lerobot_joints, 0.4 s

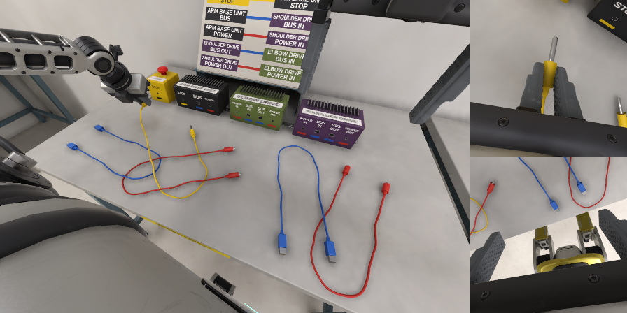R joints 124 13 -87 93 -56 98 -96, 341 10 318, 0 0 -100, 0 -100 0, 110. L joints 13 103 -32 99 80 -43 39, 423 568 92, 47 22 -86, 43 -90 0, 13. Torso joints 405. Base. Head 30 49. Camera 108 39 426, 57 33 -75, 50 -87 0
{"right_j1.pos": 123.8, "right_j2.pos": 13.0, "right_j3.pos": -86.5, "right_j4.pos": 93.2, "right_j5.pos": -56.2, "right_j6.pos": 98.2, "right_j7.pos": -96.2, "right_grip.pos": 100, "left_j1.pos": 13.2, "left_j2.pos": 102.9, "left_j3.pos": -32.3, "left_j4.pos": 99.2, "left_j5.pos": 80.0, "left_j6.pos": -43.5, "left_j7.pos": 39.1, "left_grip.pos": 12, "t1.pos": 405.3, "forward.pos": 0.0, "left.pos": 0.0, "turn_left.pos": 0.0, "pan.pos": 29.8, "tilt.pos": 48.7}

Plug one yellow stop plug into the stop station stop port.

{"right_j1.pos": 123.8, "right_j2.pos": 13.0, "right_j3.pos": -86.5, "right_j4.pos": 93.3, "right_j5.pos": -56.2, "right_j6.pos": 98.2, "right_j7.pos": -96.2, "right_grip.pos": 100, "left_j1.pos": 21.4, "left_j2.pos": 80.3, "left_j3.pos": -21.3, "left_j4.pos": 70.2, "left_j5.pos": 85.0, "left_j6.pos": -55.9, "left_j7.pos": -6.6, "left_grip.pos": 0, "t1.pos": 405.4, "forward.pos": 0.0, "left.pos": 0.0, "turn_left.pos": 0.0, "pan.pos": 29.8, "tilt.pos": 48.7}
